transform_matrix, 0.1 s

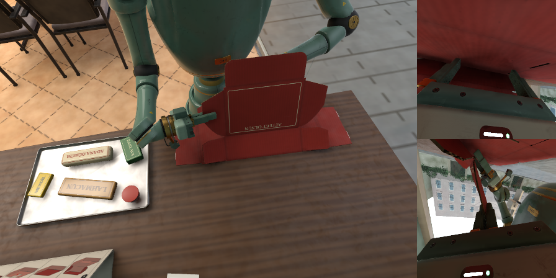R 341 -108 934, -2 100 -8, -91 -5 -41, 3. L 398 106 818, 74 -17 -65, 22 97 0, 110. Base. Camera 729 -217 1482, -49 12 -86, 31 95 -5
right matrix: 0.412 -0.911 -0.024 0.341 -0.061 -0.054 0.997 -0.108 -0.909 -0.409 -0.078 0.934; gripper: 0.003
left matrix: -0.631 0.223 0.743 0.398 0.144 0.975 -0.169 0.106 -0.762 0.000 -0.648 0.818; gripper: 0.110
base: 0.000 0.000 0.000

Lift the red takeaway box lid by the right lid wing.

right matrix: 0.383 -0.923 -0.045 0.342 -0.072 -0.078 0.994 -0.107 -0.921 -0.377 -0.096 0.922; gripper: 0.000
left matrix: -0.650 0.222 0.726 0.399 0.150 0.975 -0.164 0.107 -0.745 0.002 -0.667 0.808
